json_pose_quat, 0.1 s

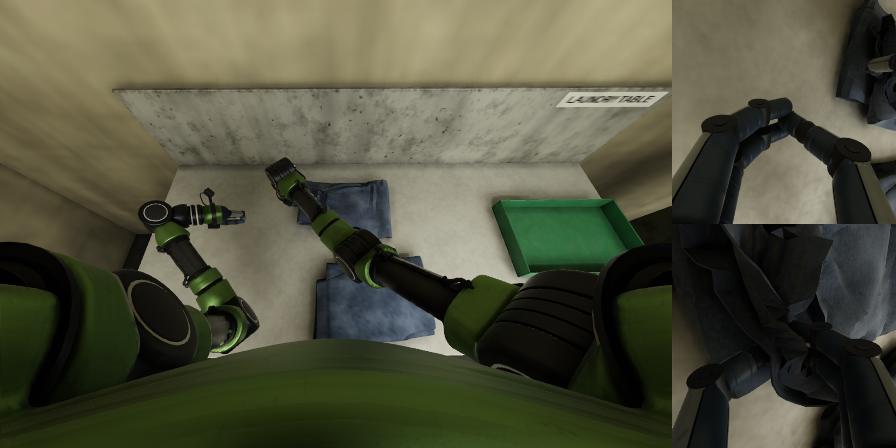R 562 101 64, 6 -55 -83, -13 -83 54, 4, tips 0 -9 142, 12 11 145, -12 12 145. L 472 335 130, 38 -34 -86, 5 -92 38, 0, tips 0 3 143, 12 -2 145, -12 -1 145. Base. Head 0 63. Camera 97 2 824, 45 0 -89, 0 -100 0
{"right": {"position": [0.562, 0.101, 0.064], "rotation": [0.285, 0.956, -0.054, 0.050], "gripper": 0.004, "thumb": [0.000, -0.009, 0.142], "index": [0.012, 0.011, 0.145], "middle": [-0.012, 0.012, 0.145]}, "left": {"position": [0.472, 0.335, 0.130], "rotation": [0.188, 0.962, 0.063, 0.187], "gripper": 0.000, "thumb": [0.000, 0.003, 0.143], "index": [0.012, -0.002, 0.145], "middle": [-0.012, -0.001, 0.145]}, "base": [0.000, 0.000, 0.000], "head": [0.001, 1.100]}

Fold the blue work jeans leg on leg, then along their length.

{"right": {"position": [0.563, 0.108, 0.068], "rotation": [0.277, 0.958, -0.056, 0.053], "gripper": 0.010, "thumb": [0.000, -0.016, 0.145], "index": [0.012, 0.016, 0.146], "middle": [-0.012, 0.016, 0.146]}, "left": {"thumb": [0.000, -0.007, 0.138], "index": [0.012, 0.005, 0.141], "middle": [-0.012, 0.008, 0.141]}}
